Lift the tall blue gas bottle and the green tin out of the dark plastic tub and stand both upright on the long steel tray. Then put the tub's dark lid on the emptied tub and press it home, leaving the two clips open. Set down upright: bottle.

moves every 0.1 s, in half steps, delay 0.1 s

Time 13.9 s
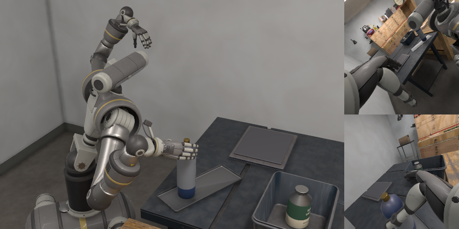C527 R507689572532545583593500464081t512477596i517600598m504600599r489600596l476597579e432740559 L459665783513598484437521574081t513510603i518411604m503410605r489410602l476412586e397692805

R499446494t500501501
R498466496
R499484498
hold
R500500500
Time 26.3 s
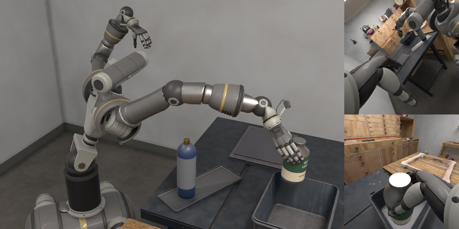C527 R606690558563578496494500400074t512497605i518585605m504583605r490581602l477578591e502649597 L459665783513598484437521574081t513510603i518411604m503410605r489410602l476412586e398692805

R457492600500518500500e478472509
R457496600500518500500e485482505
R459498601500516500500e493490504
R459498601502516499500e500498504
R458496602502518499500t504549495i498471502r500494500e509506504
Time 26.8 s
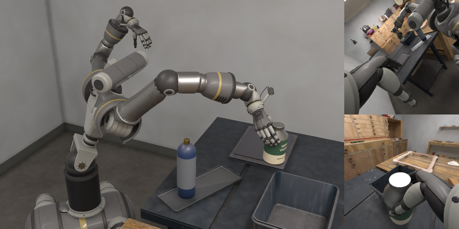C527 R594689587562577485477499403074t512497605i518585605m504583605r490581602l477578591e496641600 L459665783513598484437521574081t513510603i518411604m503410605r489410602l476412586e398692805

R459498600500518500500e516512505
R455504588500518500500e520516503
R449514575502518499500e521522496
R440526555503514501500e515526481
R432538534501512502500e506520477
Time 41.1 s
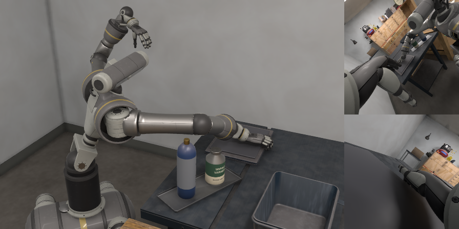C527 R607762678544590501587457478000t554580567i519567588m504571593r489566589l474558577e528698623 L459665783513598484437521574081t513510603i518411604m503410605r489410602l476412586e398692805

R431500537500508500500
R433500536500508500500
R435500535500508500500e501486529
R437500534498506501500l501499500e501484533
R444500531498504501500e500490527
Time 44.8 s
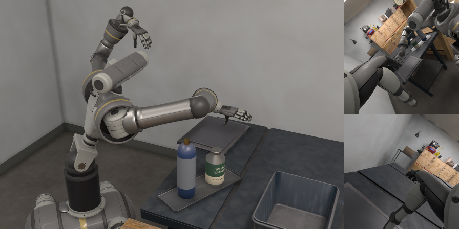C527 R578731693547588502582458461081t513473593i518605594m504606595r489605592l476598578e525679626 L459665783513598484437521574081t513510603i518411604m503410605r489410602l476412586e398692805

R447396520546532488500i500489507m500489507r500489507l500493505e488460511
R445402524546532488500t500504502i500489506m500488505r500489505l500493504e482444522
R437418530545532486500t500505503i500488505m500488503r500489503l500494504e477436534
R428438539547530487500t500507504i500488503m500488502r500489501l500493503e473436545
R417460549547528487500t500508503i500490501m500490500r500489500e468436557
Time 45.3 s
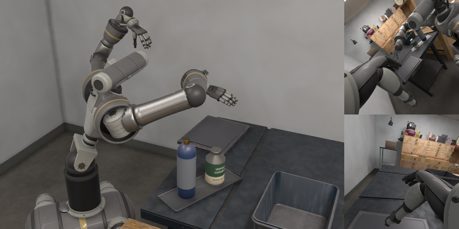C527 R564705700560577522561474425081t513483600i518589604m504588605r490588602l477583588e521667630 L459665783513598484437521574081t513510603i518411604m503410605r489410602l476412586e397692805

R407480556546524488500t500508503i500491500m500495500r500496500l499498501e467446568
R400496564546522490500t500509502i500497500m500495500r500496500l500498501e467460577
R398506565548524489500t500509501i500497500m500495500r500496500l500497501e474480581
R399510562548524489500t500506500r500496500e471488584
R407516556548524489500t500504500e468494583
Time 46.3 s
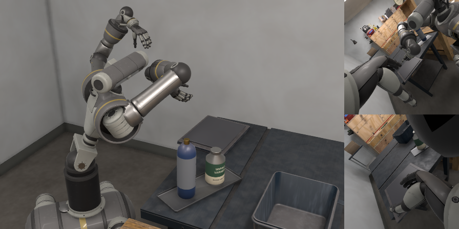C527 R520707725588531536520543412053t513507605i517572606m504573605r490575602l477576591e509660667 L459665783513598484437521574081t513510603i518411604m503410605r489410602l476412586e397692805

R483570488546534490500e509548527
R486572489546534490500
R486574489548532489500l500501500
R486572489548532489500
R484570490548534489500
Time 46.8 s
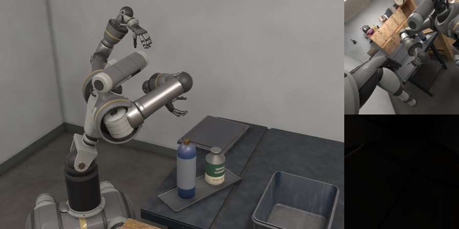C527 R515728721599508513502579439058t513504605i517574606m504575605r490575602l477576591e512677676 L459665783513598484437521574081t513510603i518411604m503410605r489410602l476412586e398692805

R484570490546534490500
R486570489546532490500
R487570491548532489500
R487566491546532490500
R487556493538528492500
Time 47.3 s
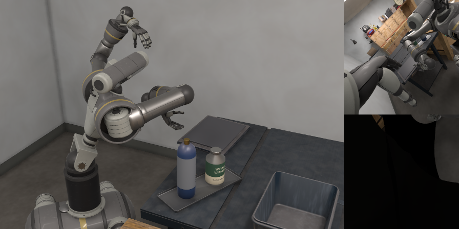C527 R511746718599499483498598479058t513504605i517574606m504575605r490575602l477576591e513694678 L459665783513598484437521574081t513510603i518411604m503410605r489410602l476412586e398692805

R490544494530520494500
R494528496521512496500
R496518497511508499500
hold
R500504500
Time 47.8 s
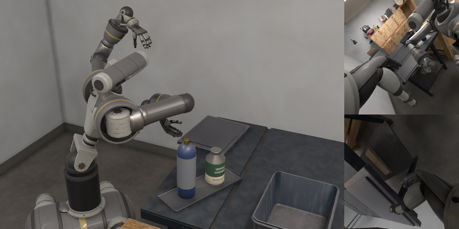C527 R509755716595500469500600500058t513504605i517574606m504575605r490575602l477576591e514700678 L459665783513598484437521574081t513510603i518411604m503410605r489410602l476412586e398692805

hold
hold
hold
R527500491e514508475
R554500479e527516452
R565502474e531520442
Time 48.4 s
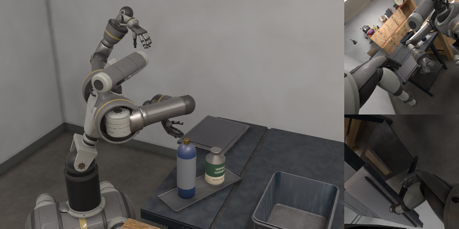C527 R513755715595500469500600500058t513504605i517574606m504575605r490575602l477576591e515701676 L459665783513598484437521574081t513510603i518411604m503410605r489410602l476412586e398692805

R561502478e525510452
R552500483e517486467
R542500485e511468481
R524500490e504476491
hold
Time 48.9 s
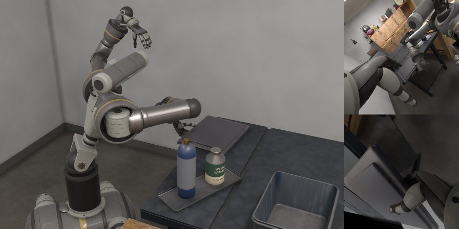C527 R527755710595500469500600500058t513504605i517574606m504575605r490575602l477576591e521700666 L459665783513598484437521574081t513510603i518411604m503410605r489410602l476412586e398692805

R500500500
hold
Rm500498500r500498500l500498500
Rt500504500i500497500m500495500r500495500l500495500
Rl500495500
Ri500497500m500495500r500495500l499498499
Rt500503500i500497500m500495500r500495500
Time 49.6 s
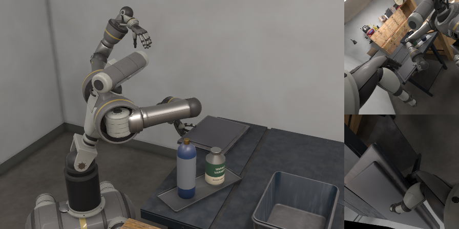C527 R527756710595500469500600500052t513507605i517572606m504571605r490571602l478569593e521699665 L459665783513598484437521574081t513510603i518411604m503410605r489410602l476412586e398692805

Rt500504500i500496500m500495500r500495500
Rm500495500r500495500l500498499
Rt500504500i500496500m500495500r500495500l500495500
Rt500504500i500495500m500495500r500495500l500494500
Rt500504500i500495500m500495500r500495500l500494500
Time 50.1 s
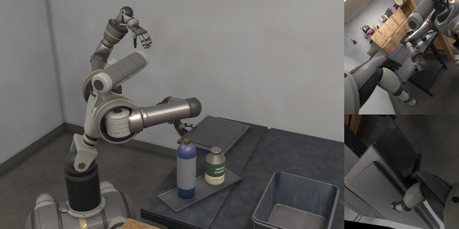C527 R527756710595500469500600500042t513511605i517568606m504564605r490564602l477568591e521699665 L459665783513598484437521574081t513510603i518411604m503410605r489410602l476412586e398692805

Rt500504500i500494500m500495500r500495500l500494500
Rt500504500i500494500m500495500r500495500l500494500
Rt500505500i500494500m500495500r500495500l500495500
Rt500505500i500493500m499495500r500495500l500495500
Rt500506500i500493500m499495500r500495500l500495500
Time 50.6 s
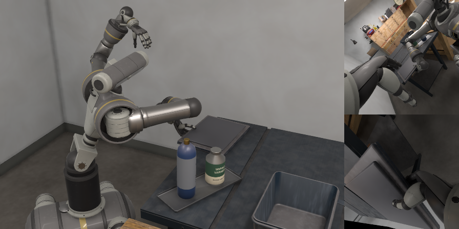C527 R527756710595500469500600500028t513517605i517559606m504557605r490557602l477559592e521699665 L459665783513598484437521574081t513510603i518411604m503410605r489410602l476412586e398692805

Rt500506500i500493500m499500500r500495500l501500500
Rt500506500i500493500m500501500r500494500
Rt500502499i500497499m500499499r500499500l501500500
Rt501519494i500489496m501493498r500496498
Rt504536483i499481491m501489496r501493497
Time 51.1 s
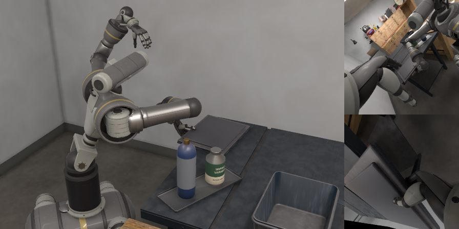C527 R527756710595500469500600500019t513521605i517552606m503555605r489552603l477557592e521699665 L459665783513598484437521574081t513510603i518411604m503410605r489410602l476412586e398692805

Rt506544473i499475487m501487494l500498500
Rt506543474m500488495
Ri501474487m500487494l500498500
Rr500492497
Rl500498500
R500496500
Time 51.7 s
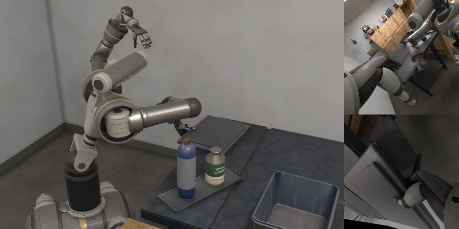C527 R527756710595500469500600499014t513524604i517551606m502552605r490552602l477554592e521699665 L459665783513598484437521574081t513510603i518411604m503410605r489410602l476412586e398692805

R500476500
R500450500
R500432500l500498499e496436497
R500426500501500497500e487410502
R500432500e484414504
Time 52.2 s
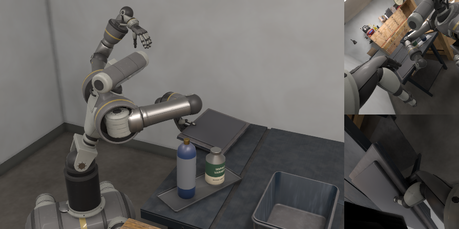C527 R527747710595501469499600500014t514524604i517551605m502551604r489550602l477552591e521692664 L459665783513598484437521574081t513510603i518411604m503410605r489410602l476412586e398692805

R500446500e489442496
R500464500e494464496
R500476500e493470499
R498486501e491476505
Re491480505
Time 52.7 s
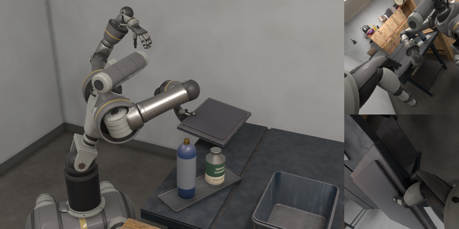C527 R527734710595500469500600500014t515524604i517551605m502550604r489549602l477551591e518677664 L459665783513598484437521574081t513510603i518411604m503410605r489410602l476412586e397692805

hold
hold
Rt503543474
R502498499
hold
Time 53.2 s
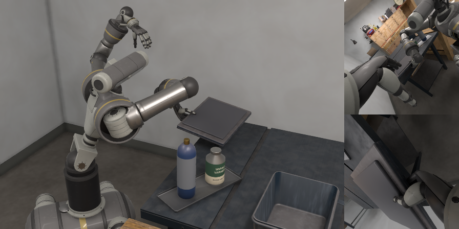C527 R527733710595500469500600500014t515524604i517551605m502550604r489549602l477551591e517674664 L459665783513598484437521574081t513510603i518411604m503410605r489410602l476412586e397692805

hold
R503486480
R507468456499498498500
R511450434
R513440419498498496500
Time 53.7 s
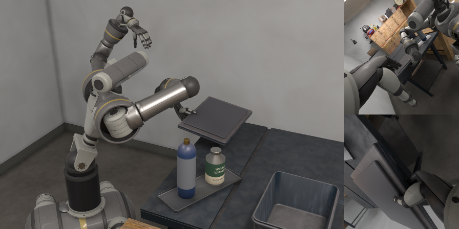C527 R529729704595500470500600500014t514524604i517551605m502551604r489549602l477551591e519670655 L459665783513598484437521574081t513510603i518411604m503410605r489410602l476412586e397692805

R516436413498498496500t502543474e494436404
R516436411e485436400
R516434411499498498500e481450393
R516436411497498499500e481466387
R518436412496498497500e472470384
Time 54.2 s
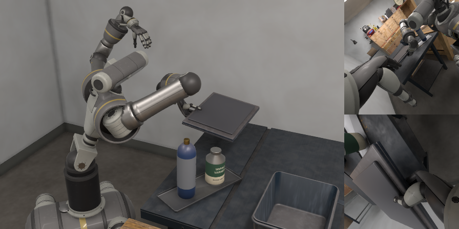C527 R533713683596499472501600499014t513524604i517551605m502551604r489550602l477551591e517657633 L459665783513598484437521574081t513510603i518411604m503410605r489410602l476412586e397691805

R516436413
R515434414498498496500
R515436414e462512380
R516438413499498498500e468542379
R517440410499498498500e469562386
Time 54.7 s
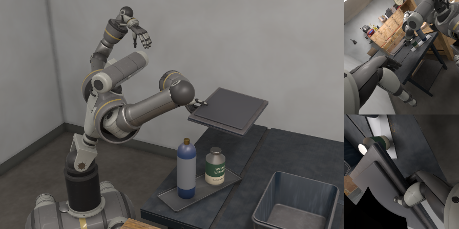C527 R537696659597497474502600497014t513524604i517551605m502551604r489550602l477551591e508655600 L459665783513598484437521574081t513510603i518411604m503410605r489410602l476412586e397692805

R517446406496498497500e466572394
R516456404496498497500e458572405
R515468401498498496500e454580409
R516478398498496496500e444588416 Le504502498
R517484393496496497500e432586423
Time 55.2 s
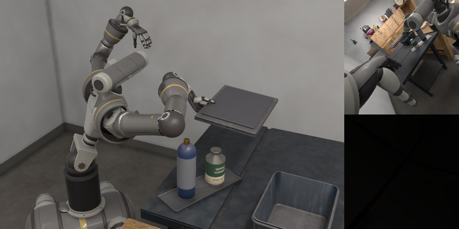C527 R542683634597497477502600496014t513524604i517551605m502551604r489550602l477551591e498674572 L459665783513598484437521574081t513510603i518411604m503410605r489410602l476412586e398692805

R516486391496498496500t502543474m502488495r501495498
R515488392497498495500
R515488393498496496500
R517488393496496497500e422552466
R515488393496496497500e427544474
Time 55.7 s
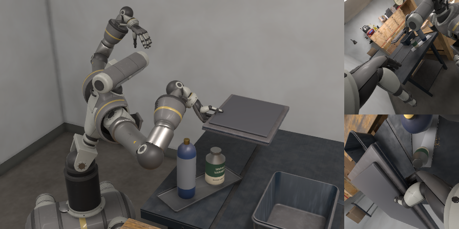C527 R547680605598495480504600494014t512524604i517551605m503551605r489551602l477551591e478694555 L459665783513598484437521574081t513510603i518411604m503410605r489410602l476412586e398692805

R515492393e432538481
R519500396499496498500e439534486 Le503504501
R522510401496498497500
R523522408
R524534414498502496500
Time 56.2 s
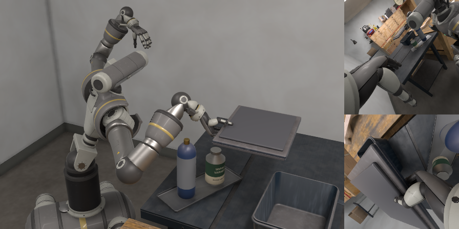C527 R553679577598494484505600492014t512524604i517551605m503551605r489551602l477551591e461704549 L459666783513598484437521574081t513510603i518411604m503410605r489410602l476412586e398692805

R526548419498504496500
R530556422e470520499
R531560424497504499500e475520499
R529560425498504496500e485514501
R527556426498504496500e487510500
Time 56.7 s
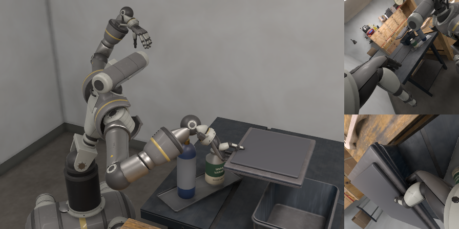C527 R562694552598492481506599490015t512524604i517551605m503551605r489551602l477551591e451709548 L459665783513598484437521574081t513510603i518411604m503410605r489410602l476412586e398692805

R524550436499504498500
R521540453
R513524469499502498500
R505514479
R504506489
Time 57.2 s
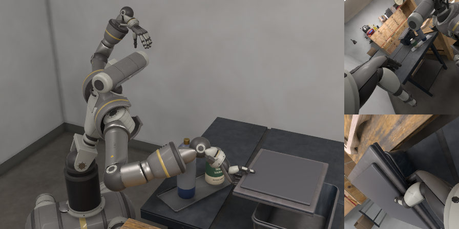C527 R567704539597492478506599489015t512524604i517551605m503551605r489551602l477552591e450710548 L459665783513598484437521574081t513510603i518411604m503410605r489410602l476412586e398692805

R503504496
hold
hold
hold
hold
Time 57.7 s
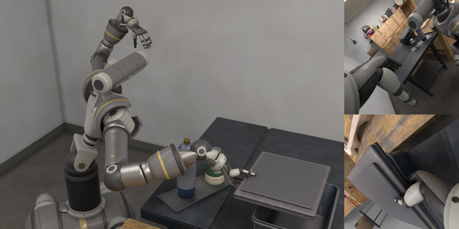C527 R567705538597491478506599489015t512524604i517551605m503551605r489551602l477552591e450710548 L459665783513598484437521574081t513510603i518411604m503410605r489410602l476412586e398692805

R499524498507500496500
R498548496513498495500
R498554496512498496500e485512501
R499546498e487516502
R500536500
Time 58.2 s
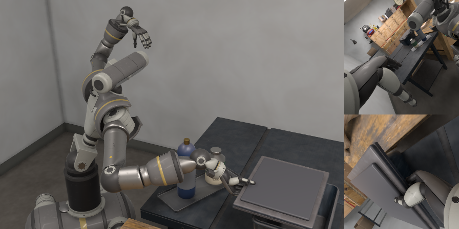C527 R567715537597491478508600496015t512524604i517551605m503551605r489551602l477552591e448711548 L459665783513598484437521574081t513510603i518411604m503410605r489410602l476412586e398692805

R500528500
R498522501
R498518501t505542474r501494498
R500510500
R500504500
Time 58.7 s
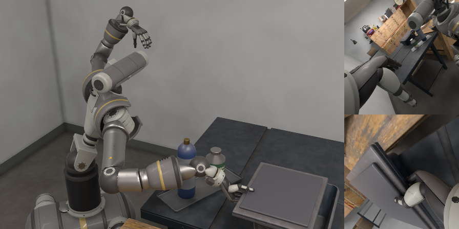C527 R567721537597491478508600496014t512524604i517551605m503551605r489551602l477552591e447712549 L459665783513598484437521574081t513510603i518411604m503410605r489410602l476412586e398692805

hold
hold
R500500500500500500500t503535483i500480491m500490496r501495498
R500502500t500513497i500493498m500496499r500498500
R500500500t500499500i501500500m501500500r500501500l500501500
Ri502501500m501501500
